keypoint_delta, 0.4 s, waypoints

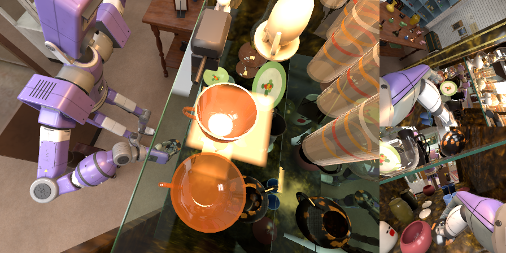R -93 779 204, 47 65 60, 79 0 -61, 9, tips 15 29 125, 15 60 126, 6 45 64, -10 42 57. L -145 335 620, 51 0 -86, -79 -41 -46, 96, tips 15 12 123, 21 -106 124, 4 -106 125, -13 -107 122. Camera 1726, -1 93 36, 100 2 0

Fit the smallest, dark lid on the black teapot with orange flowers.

R499354488490499504479500518t501509498i501492498m500500500r500500500 L500500500
